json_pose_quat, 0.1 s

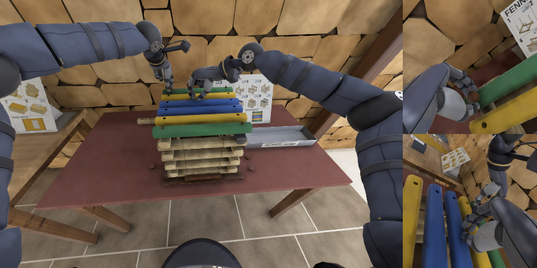R 596 13 306, 13 32 -94, 35 87 35, 6, tips 15 37 124, 24 58 125, 6 57 126, -10 40 66, -21 39 59. L 687 130 300, 0 0 -100, -100 -7 0, 18, tips 15 -29 125, 24 -62 125, 6 -61 125, -10 -40 66, -21 -39 59. Base. Head -1 45. Camera 130 -1 568, 71 -1 -71, -2 -100 0
{"right": {"position": [0.596, 0.013, 0.306], "rotation": [0.034, 0.185, 0.967, 0.174], "gripper": 0.006, "thumb": [0.015, 0.037, 0.124], "index": [0.024, 0.058, 0.125], "middle": [0.006, 0.057, 0.126], "ring": [-0.010, 0.040, 0.066], "little": [-0.021, 0.039, 0.059]}, "left": {"position": [0.687, 0.130, 0.300], "rotation": [0.001, -0.730, 0.683, -0.001], "gripper": 0.018, "thumb": [0.015, -0.029, 0.125], "index": [0.024, -0.062, 0.125], "middle": [0.006, -0.061, 0.125], "ring": [-0.010, -0.040, 0.066], "little": [-0.021, -0.039, 0.059]}, "base": [0.000, 0.000, 0.000], "head": [-0.016, 0.786]}

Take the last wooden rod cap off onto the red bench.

{"right": {"position": [0.596, 0.012, 0.298], "rotation": [0.032, 0.184, 0.968, 0.170], "gripper": 0.018, "thumb": [0.015, 0.024, 0.126], "index": [0.023, 0.058, 0.126], "little": [-0.021, 0.040, 0.059]}, "left": {"position": [0.688, 0.130, 0.302], "rotation": [0.000, -0.730, 0.683, -0.001], "gripper": 0.001, "thumb": [0.018, -0.051, 0.118], "index": [0.022, -0.052, 0.123], "middle": [0.006, -0.052, 0.121], "ring": [-0.010, -0.040, 0.063], "little": [-0.020, -0.039, 0.056]}}
